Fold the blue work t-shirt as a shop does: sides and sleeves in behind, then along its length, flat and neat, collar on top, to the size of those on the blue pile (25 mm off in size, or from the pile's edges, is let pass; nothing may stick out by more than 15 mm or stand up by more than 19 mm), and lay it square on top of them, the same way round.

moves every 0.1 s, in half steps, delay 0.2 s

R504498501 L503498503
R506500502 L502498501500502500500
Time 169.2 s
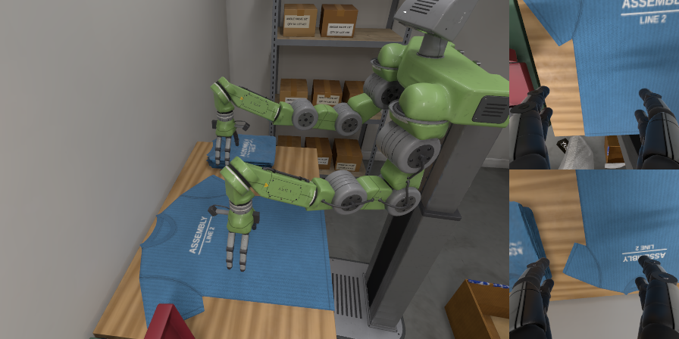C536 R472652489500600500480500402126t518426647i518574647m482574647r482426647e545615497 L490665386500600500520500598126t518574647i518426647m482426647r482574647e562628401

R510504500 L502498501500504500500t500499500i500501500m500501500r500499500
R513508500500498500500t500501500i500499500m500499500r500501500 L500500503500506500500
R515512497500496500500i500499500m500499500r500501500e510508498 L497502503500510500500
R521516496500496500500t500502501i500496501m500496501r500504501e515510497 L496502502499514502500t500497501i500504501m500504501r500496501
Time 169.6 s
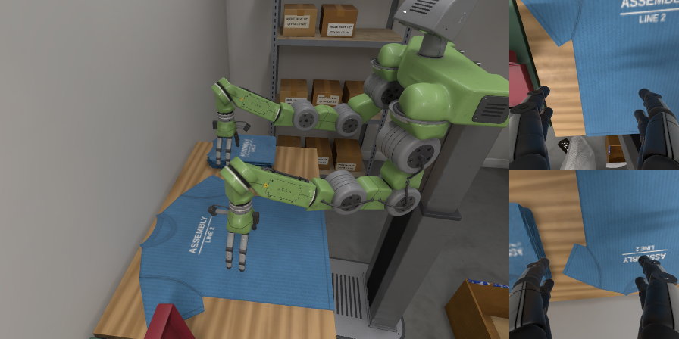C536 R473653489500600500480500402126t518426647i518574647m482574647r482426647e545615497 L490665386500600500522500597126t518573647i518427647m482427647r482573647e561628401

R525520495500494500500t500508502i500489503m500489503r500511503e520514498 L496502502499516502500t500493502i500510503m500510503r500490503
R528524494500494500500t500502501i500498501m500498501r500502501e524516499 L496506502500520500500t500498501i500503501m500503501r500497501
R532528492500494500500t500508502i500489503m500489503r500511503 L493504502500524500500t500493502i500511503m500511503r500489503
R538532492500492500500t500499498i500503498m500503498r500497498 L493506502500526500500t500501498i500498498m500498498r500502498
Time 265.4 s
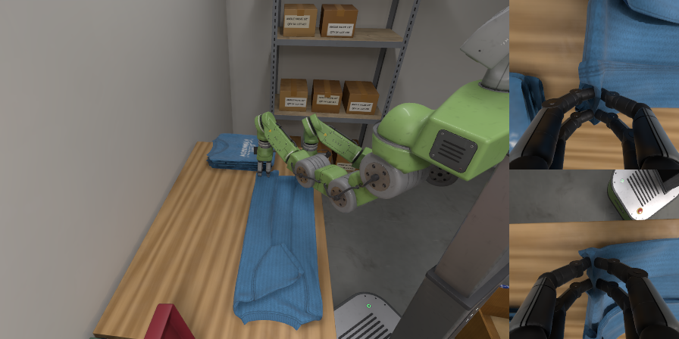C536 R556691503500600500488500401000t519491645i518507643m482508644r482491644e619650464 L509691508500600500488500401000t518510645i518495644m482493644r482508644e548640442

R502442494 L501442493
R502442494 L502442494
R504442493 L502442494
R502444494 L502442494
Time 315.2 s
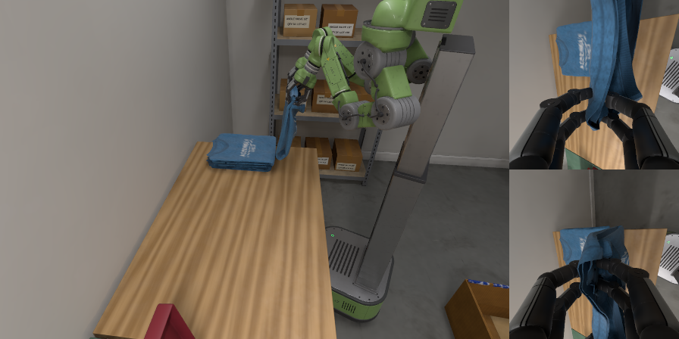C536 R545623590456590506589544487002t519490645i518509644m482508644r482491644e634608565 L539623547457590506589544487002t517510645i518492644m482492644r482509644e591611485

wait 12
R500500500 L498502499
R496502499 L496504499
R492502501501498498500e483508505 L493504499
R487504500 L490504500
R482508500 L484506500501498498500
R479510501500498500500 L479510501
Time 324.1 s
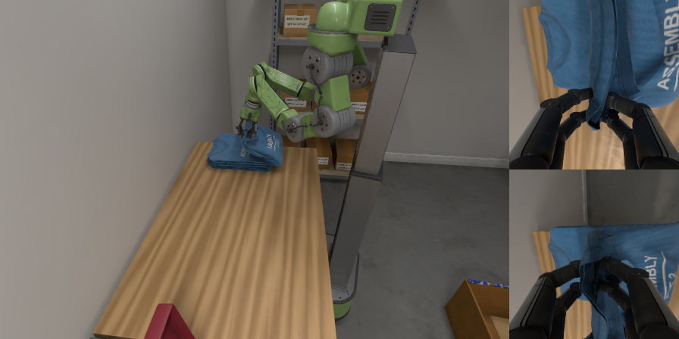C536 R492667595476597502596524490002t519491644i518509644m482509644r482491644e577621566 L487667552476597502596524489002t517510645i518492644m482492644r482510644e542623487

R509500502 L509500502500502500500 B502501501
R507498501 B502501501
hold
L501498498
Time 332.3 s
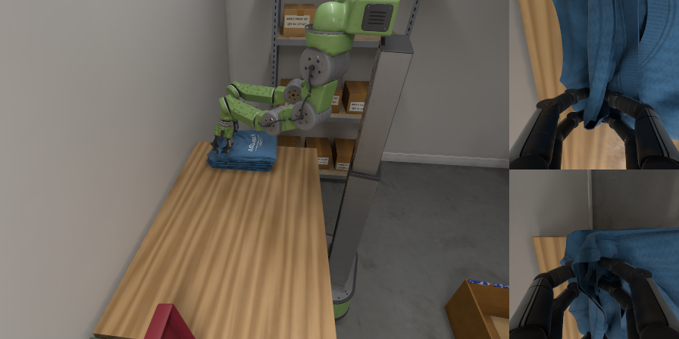C536 R461692600480598503597521489019t518482647i518516646m482517646r482483646e547622574 L455692557479598502597521489019t518518646i518483646m482483646r482516646e522623500

R504492498t500499500i500509501m500504500r500498500 L504492498t500503500i500497500m500497500r500510501
R504492498t500494500i500512500m500507500r500494500 L504492498t500508500i500492500m500492500r500515500
R501492498500500503500t500498500i500507500m500503500r500497500 L504492498t500502500i500498500m500498500r500508500
R501492498t500493500i500510499m500507500r500492500 L504492498t500506500i500494500m500494500r500510499
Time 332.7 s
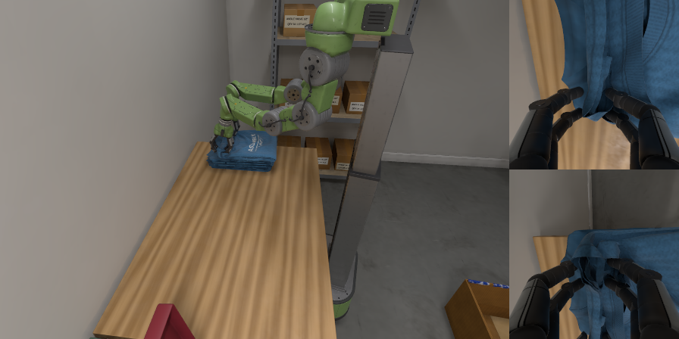C536 R461691600480598503597521489035t518476647i518528647m482524647r482477647e547622574 L455691557478598502597522489031t518524646i518476647m482476647r482527647e522623500

R503490500t500497500i500502500m500502500r500497500 L504492498500500503500t500504500
R504488498t500493500i500502500m500507500r500493500 L504490498t500509500i500491500m500491500r500510499
R504490498t500489500i500504500m500511500r500489500 L504490498t500512500i500488500m500488500r500514499
R503494497t500485500i500510500m500516500r500484500 L504492498t500516500i500484500m500484500r500518499
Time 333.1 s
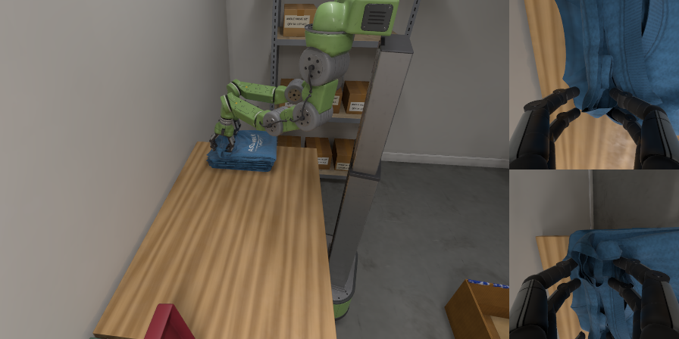C536 R461689601478598503597522489050t518470647i518536647m482529647r482471647e548622574 L456689557477597502597523489044t518530646i518470647m482470647r482538646e523623499

R501496498t500483500i500515500m500518500r500482500 Lt500517500i500482500m500482500r500513500
Rt500487500i500513500m500514500r500486500 Lr500509500
Lt500507500
Rm500504499
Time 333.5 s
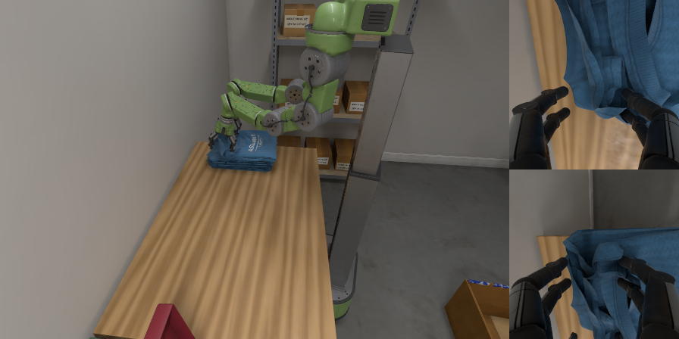C536 R461688600478598503597522489079t518452647i518547647m482547647r482453647e548622574 L456688557477597503597523489082t518549647i518451647m482451647r482554646e523623499

Lt500502500r500501501
Lr500500501
Lr500499501
Lr500498501
hold
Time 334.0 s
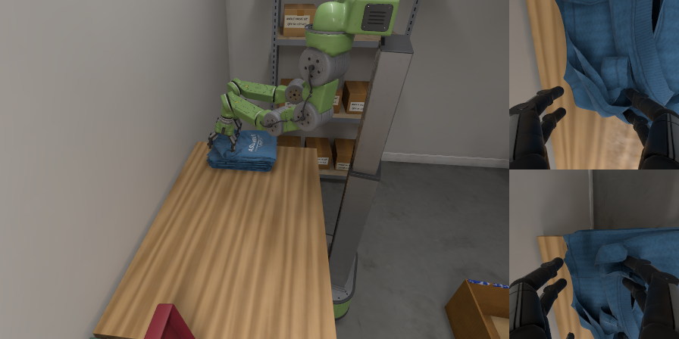C536 R461688600478598503597522489089t518447647i518552647m482553646r482447647e548622574 L456688557477597503597523489090t518554647i518447647m482447647r482556647e523623499

Lr500498500
Lr500498500
Lt500499500i500502500m500502500r500499500
Lt500494500i500509500m500509500r500493500
Lt500489500i500515500m500515500r500487500
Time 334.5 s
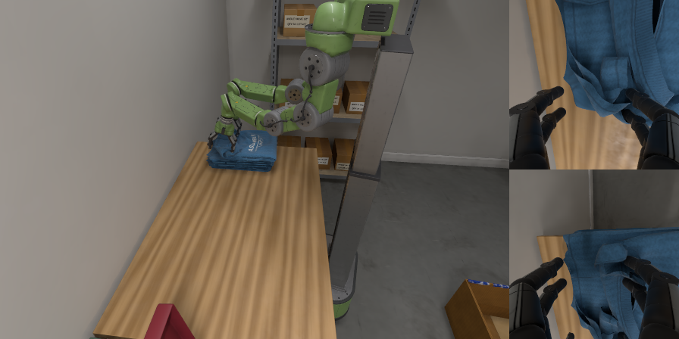C536 R461688600478598503597522489089t518447647i518552647m482553646r482447647e548622574 L456688557477597502597523489090t518554647i518447647m482447647r482554647e523623499

hold
Lm500506500r500494500
Lt500497500
hold
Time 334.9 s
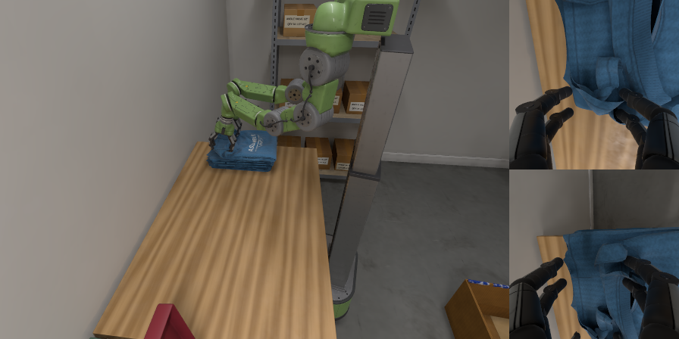C536 R461688600478598503597522489089t518447647i518552647m482553646r482447647e548622574 L456688557477597502597523489066t518543647i518461647m482461647r482542647e523623499

Lt500496500i500502500m500502500r500498500
hold
Lt500497500
Lt500498500i500501500m500502500r500498500
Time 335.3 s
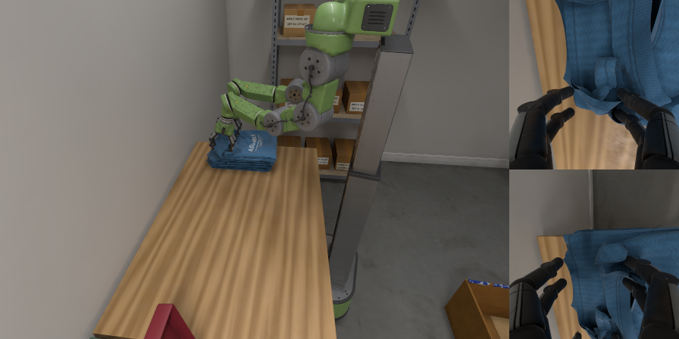C536 R461688600478598503597522489089t518447647i518552647m482553646r482447647e548622574 L456688557477597502597523489061t518539647i518463647m482462647r482541647e523623499

Li500501500
Lt500499500
Lt500499500i500501500
hold
Lt500499500i500501500
hold
Lm500501500
Li500501500r500499500
Lt500499500
hold
R504492498500502503500 L505494497r500499500
R507486498t500501500m500499501r500499500 L510488498t500501500i500499500r500498500
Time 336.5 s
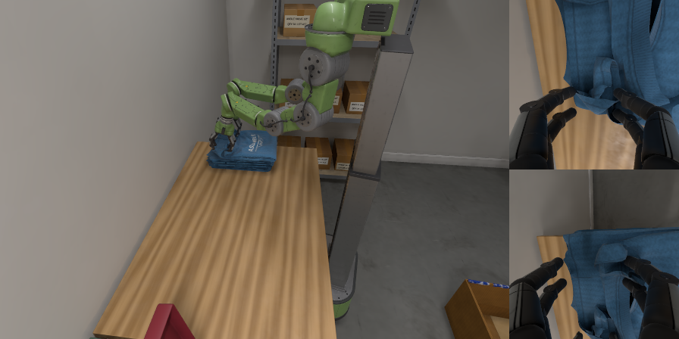C536 R461688600478598503597522489089t518447647i518552647m482553646r482447647e548622574 L456688557477597503597523489054t518535647i518465647m482465647r482539647e523623499

R511480499500504503500t500505500i500494500m500493501r500505500 L515482497m500499500
R514478501499506502500t500504500i500497500m500496500r500502500 L521476496
R519478502500506503500t500501500m500498500 L527478496500500503500
R526480500502506501500t500509500i500488500m500488500r500512500 L528480497
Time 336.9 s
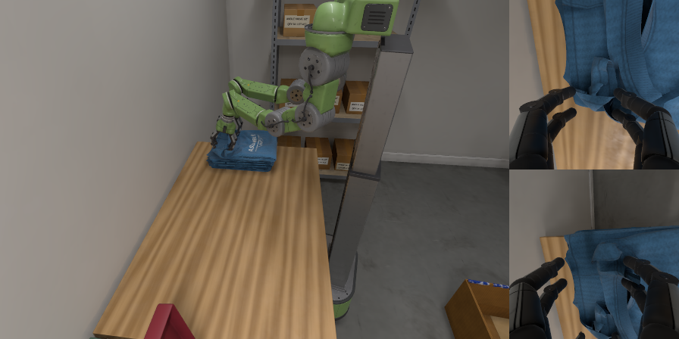C536 R463685601477597503596524486083t518450647i518549647m482549647r482449647e551622573 L458686557477597503597523489055t518536647i518465647m482464647r482537647e525623498

R531482500500508503500t500501500i500497500m500497500r500502500 L534484497500500503500
R538488500500508503500t500502499i500496499m500496499r500503499 L539488496500500503500
R544492500500508503500t500500499r500502499 L542492496500500503500
R547494499502508504500t500502500i500496500m500496500r500504500 L539494496502500504500
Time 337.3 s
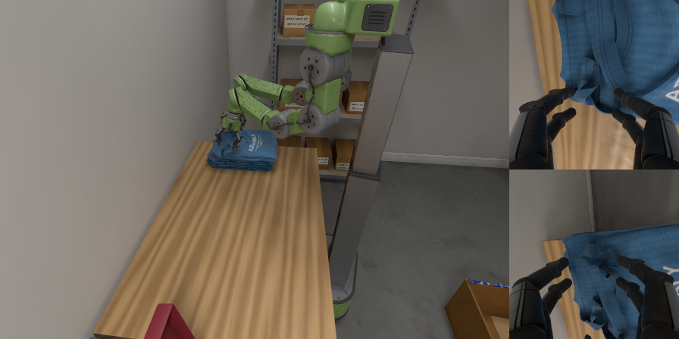C536 R469681601475597505595526481073t518454647i518543647m482543647r482455647e556623572 L465682557475597503596525489055t518536647i518465647m482464647r482537647e529624495

R545500498502508504500t500504500r500505500 L539498496501500506500
R541506497502506504500t500505500i500495500m500495500r500505500 L535504495
R534510497502504504500t500505500r500505500 L529510496500500503500
R528512497500504503500t500505500i500497500m500497500r500504500 L523512498500500503500
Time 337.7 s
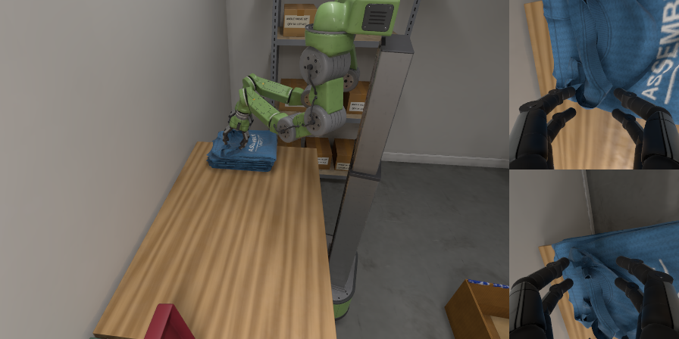C536 R478681601472596507593529476066t518457647i518540647m482540647r482459647e567626569 L474681556471596504595529489055t518536647i518465647m482464647r482537647e536626491

R520510498t500504499i500493499m500493499r500507499 L517512498500500503500
R511508499t500511498i500483497m500483497r500517497 L510508498
Rt500501500i500501500m500501500r500499500
R503500497t500498501r500495501
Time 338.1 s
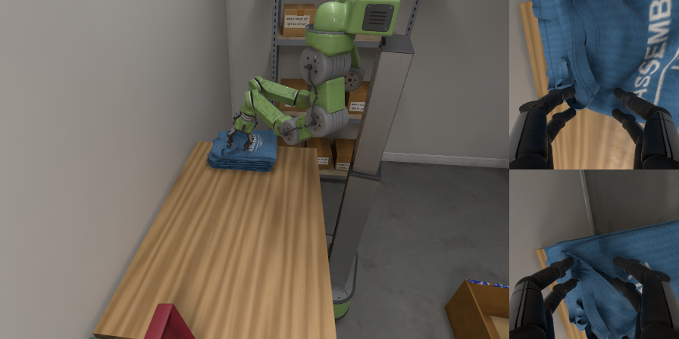C536 R483683601470595508591531474054t518464646i518533646m482533646r482466646e573628567 L478683556469595504594531489055t518536647i518465647m482464647r482537647e539627489

R503498497502500501500
hold
hold
R486496501t500501500i500499500m500499500 L501504498500500503500t500499500i500501500m500502500r500499500
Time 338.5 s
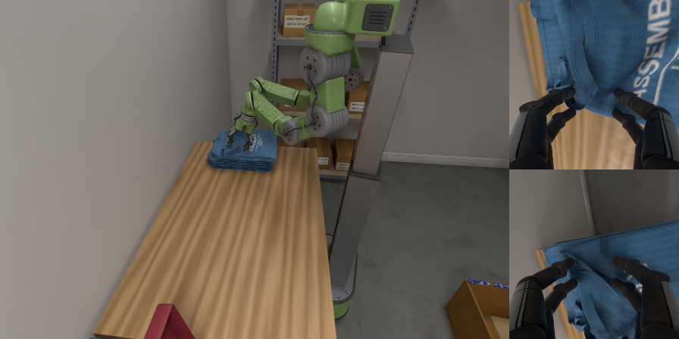C536 R484684601470595509591531474055t518464646i518535646m482535646r482465646e574628566 L478684556469595504594531489055t518536647i518465647m482464647r482537647e539627488

R471496504t500502500i500498500r500501500 L500510500501500506500t500495499i500508498m500508498r500492498
R467498506498500499500t500504499i500494499m500494499r500506499 L497512500502500507500t500498500i500503500m500503500r500497500
R469498503t500502500i500498500m500498500r500502500 L494510501502500507500t500494499i500509498m500509498r500491498
R473498501t500504500i500495500m500494500r500506500 L493508499501500506500t500484496i500521494m500522494r500478494
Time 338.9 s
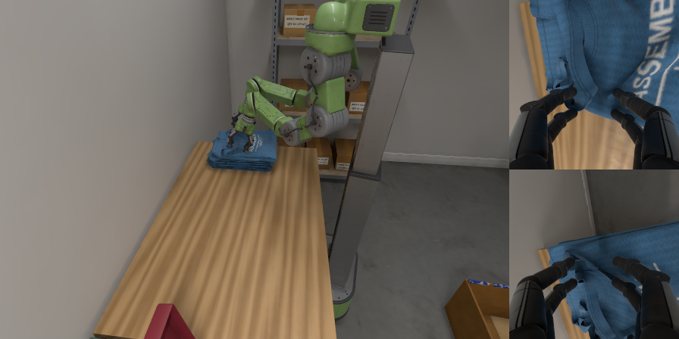C536 R480683602470595509591531474053t518465646i518535646m482535646r482465646e571628567 L478685556467594504594533489048t518533646i518469646m482468646r482533646e540628488

R477498502t500508499i500489498m500489498r500511498 L494506501501500506500t500475492i500534487m500534487r500466487
R480504502t500501500i500498500m500498500r500502500 L493504499501500508500t500479493i500528489m500528489r500472489
R483510502t500499501i500501501 L491502498501500508500t500510504i500485506m500485506r500514506
R483516502t500497501i500505502m500505502r500495502 L490502500502500507500t500517507i500474510
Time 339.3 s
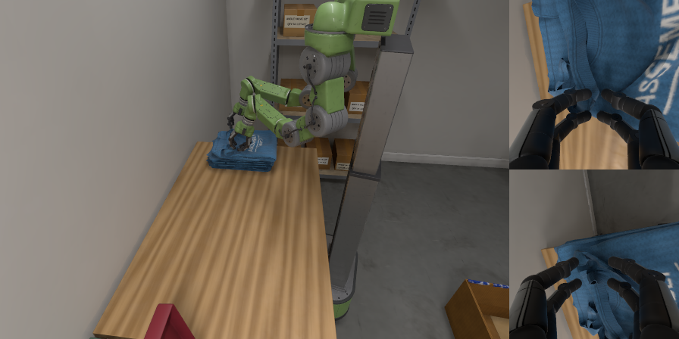C536 R473684603471595508592531474038t518472646i518526645m482526645r482474645e565627570 L476687556463593504592537489002t518513641i518495638m482494638r482507638e540629488

R486520501t500500501i500501501m500501501r500499501 L487502500502500507500t500512505i500479508m500484506r500516506
R487516500t500501500 L487502500501500506500t500502501i500494502r500505502
R490514500t500503500i500497500m500497500r500503500 L490502500501500506500t500497500i500503500m500502501r500498501
R493508499t500504499i500495499m500495499r500505499 L492500501t500495499i500507498m500505499r500494499
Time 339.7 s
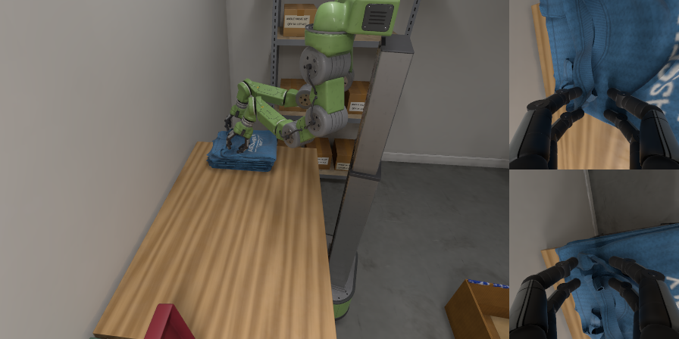C536 R470688603471595508592530474044t518470647i518530647m482530647r482471647e561627571 L473688556458591505590542489036t518526647i518474647m482477646r482524646e540630487

R497504497t500511497i500485496m500485496r500515496 L493500499t500485495i500521492m500520493r500480492
R498502496t500504500i500496500m500496500r500504500 L496502499t500476491i500533485m500532485r500468485
Rt500503501i500498501m500497501r500503501 L498504499t500477490i500531484m500531484r500469484
R503500497t500502502i500499502m500499502r500501502 L498502499t500484493i500521490m500522489r500478489
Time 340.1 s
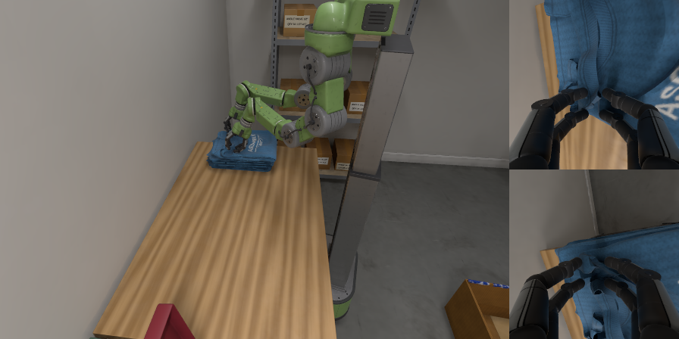C536 R468690603470595508592531474025t518478645i518519645m482519645r482481645e559627571 L471688557456590505589544490000t518510642i518494640m482494640r482506640e540630488

R503502497t500504501i500497501m500496501r500504501 L498502499
R503502497t500505500i500496500m500495500r500505500 Lt500484493i500521490m500523488r500478489
R503502497t500506500i500495500m500495500r500506500 L501502498t500483491i500521488m500524486r500477487
Rt500506500i500495500m500495500r500506500 Lt500482491i500522488r500476487
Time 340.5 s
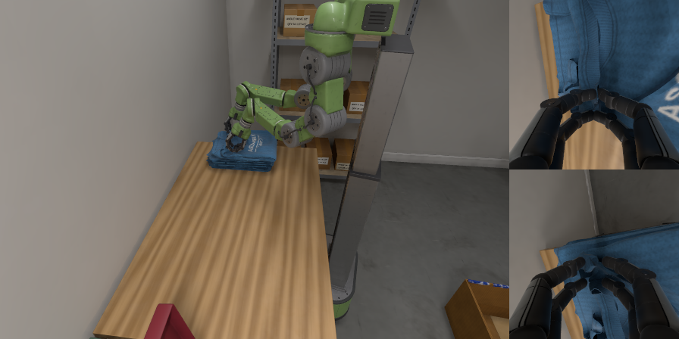C536 R468690603470595508592531474022t518481647i518519647m482518647r482482647e559627571 L470689557456590505589544490000t519509643i518496641m482495642r482505641e539630488

R503500497t500506500i500495500m500495500r500506500 L501500498t500481490i500522487m500525485r500475486
Rt500506500i500495500m500495500r500506500 L501500498
R501500498t500506500i500495500m500494500r500506500 Li500523487r500475485
R501500498t500506500i500495500m500494500r500506500 Lt500480489i500523486m500526484
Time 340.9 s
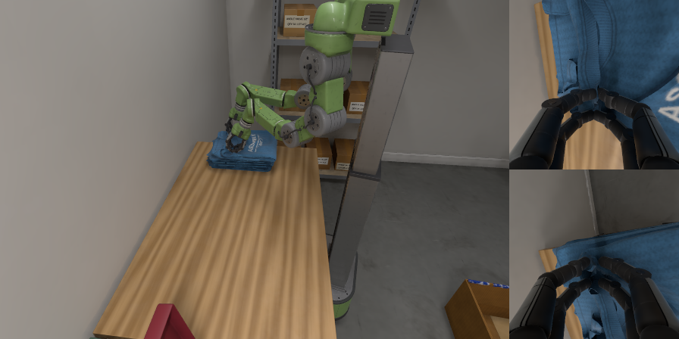C536 R468691603470595508591531474010t518488647i518514647m482513647r482489647e559627571 L470690557456590505589544490000t519509644i518497641m482495642r482505642e539630488

Rt500506499i500494499m500494499r500507499
Rt500507499i500494499m500492499r500508499
Rt500507499i500493499 Li500524486
Rt500505498i500494498m500492497r500507497 Lm500527484r500474484
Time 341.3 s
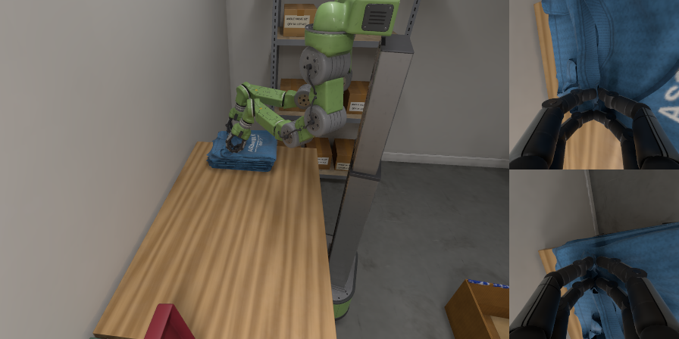C536 R468691603470595508591531474002t518493648i518511648m482510648r482493648e559627571 L470690557456590506589544490000t519509644i518497642m482495643r482505643e539630488

Rt500516491i500478489m500477488r500522488
Rt500525485i500465479m500465478r500535478
R501500498t500530482i500460474m500460472r500540472 Lm500527483
hold
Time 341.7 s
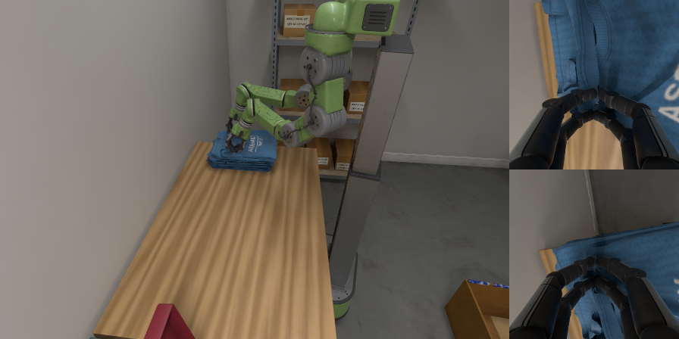C536 R468691603470595508591531474000t518494648i518510648m482508648r482494648e559627571 L470690557456590505589544490000t519510644i518497642m482495643r482505643e539630488

Rm500464474r500536474
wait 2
R500498497 L498500499
R498498499 L496498499
R496498499502500501500 L492498501
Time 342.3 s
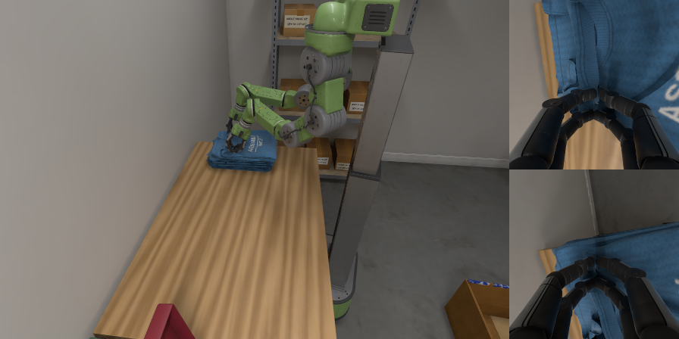C536 R468691603470595508591531474000t518495648i518510647m482506647r482497647e559627571 L470690557456590505589544490000t519510644i518497642m482495643r482505643e539630488

R492498501 L486498501
R490498502 L482498500
R489496501502500501500 L477498499
R489498501 L476498501500502500500
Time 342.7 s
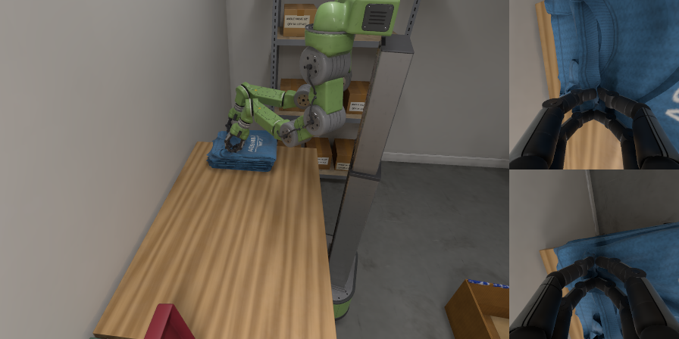C536 R467691603470595509591531474000t518495648i518510647m482506647r482497647e558627571 L468690557456590505589544489000t519510644i518497642m482495643r482505643e538630490

R487498503 L476498501
R487498503500500503500 L476496501500500500500
R486498501 L476498501
R486498501 L476498501500500497500
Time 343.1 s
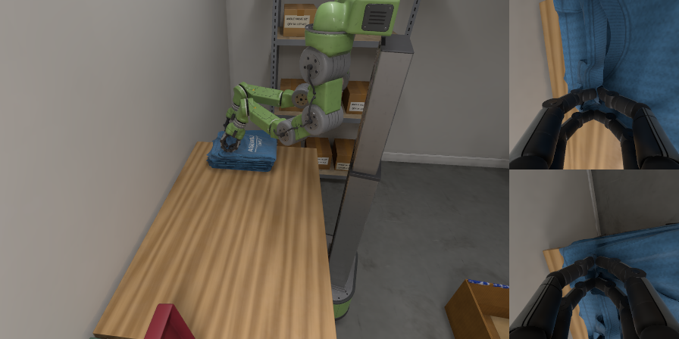C536 R464691604470595509591532474000t518495648i518510647m482506647r482497647e556627572 L462690558456590506589544489000t519510644i518497642m482495643r482505643e535629492

R489500501502500501500 L476500501
R489500501 L476500501
R486500501 L476500501501500498500
R487500500500500503500 L477502499500500497500
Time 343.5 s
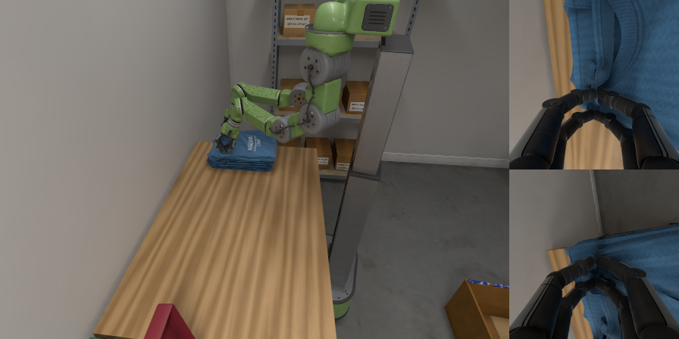C536 R460691604468594510591533474000t518495648i518510647m482506647r482497647e553626573 L456690559458591505590542489000t519510644i518497642m482495643r482505643e530627495

R490498500 L482502500
R494500501 L487500500
R496498502 L493500499
R498498499
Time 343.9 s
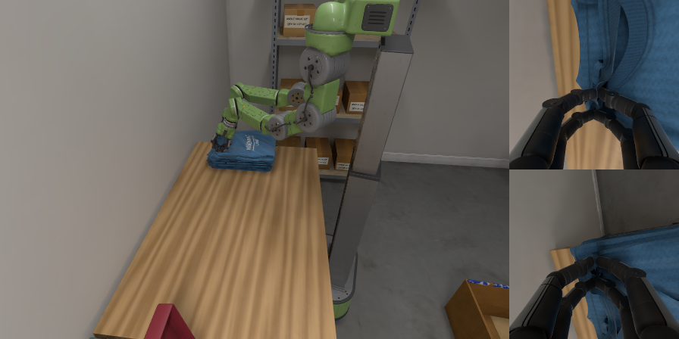C536 R458691605468594510590534474000t518495648i518510647m482506647r482497647e551626573 L452690559459591505590541489000t519510644i518497642m482495643r482505643e527626497

hold
hold
hold
L497500497
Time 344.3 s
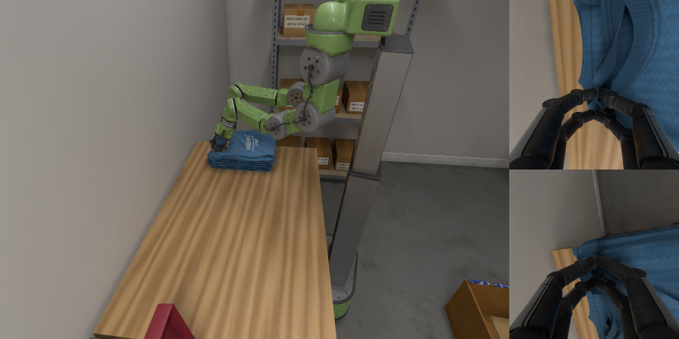C536 R457691605467594510590534474000t518495648i518510647m482506647r482497647e550625574 L450690559459591505590541489000t519510644i518497642m482495643r482505643e527626498

L494500498500500497500
L488500498
L483500499
L480500499
L481502498501500498500
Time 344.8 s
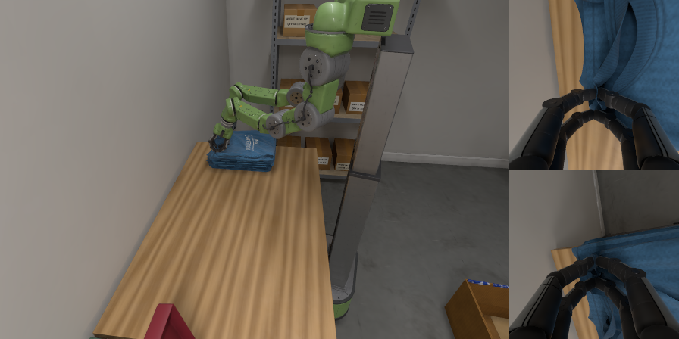C536 R457691605467594510590534474000t518495648i518510647m482506647r482497647e550625574 L449691559460592505591540489000t519510644i518497642m482495643r482505643e525625499

L481502498i500524485
L480500499500500497500
L480502499
L478500498
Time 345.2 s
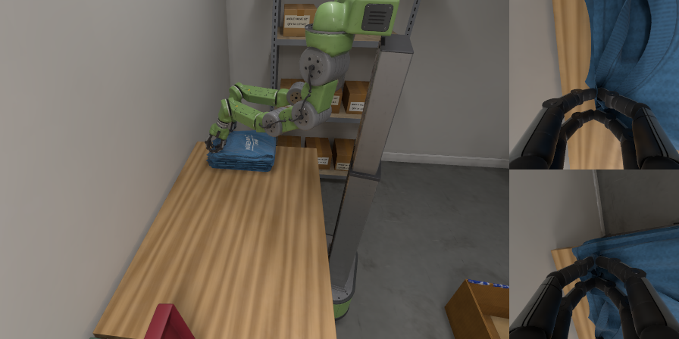C536 R457691605467594510590534474000t518495648i518510647m482506647r482497647e551625574 L444691559461592505591539489000t519510644i518497642m482495643r482505643e522624500

L478500498
L483500499501498498500
L488500498
L491500498500500500500
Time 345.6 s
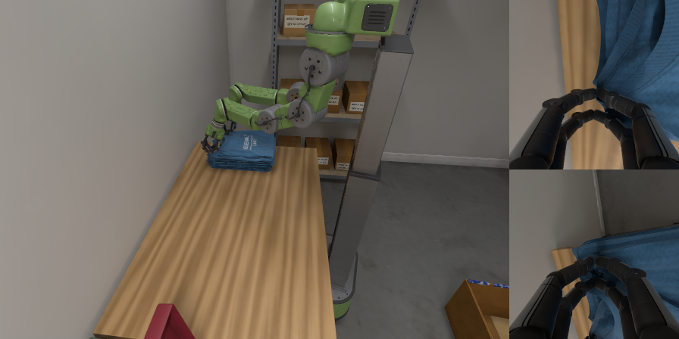C536 R457691605467594510590534474000t518495648i518510647m482506647r482497647e551625574 L439692559462593505592538489000t519510644i518497642m482495643r482505643e518622502

hold
hold
hold
hold
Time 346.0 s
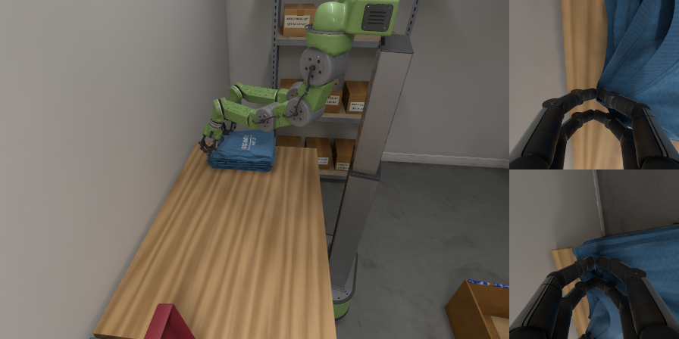C536 R457691605467594510590534474000t518495648i518510647m482506647r482497647e551625574 L437692559463593505592537489000t519510644i518497642m482495643r482505643e516621504

R498498499t500528483i500462476m500464476r500535475 L501498498498500499500t500480489i500523486m500526484r500475484
R497496500t500520488i500470484m500473484r500525484 L503496500t500487494i500513493m500516491r500484492
R497494500498498499500t500503496i500490495m500494496r500504496 L503494500501500498500t499500500i500496502m500498500r500502501
R497492500t500500498i500496499m500500499r500498499 L503492497501500498500t500506502i500488504m500490503r500510503
R498488499500500497500t500494499i500502499m500506500r500493500 L503488497500500497500t499513502i500481505m500484503r500516503
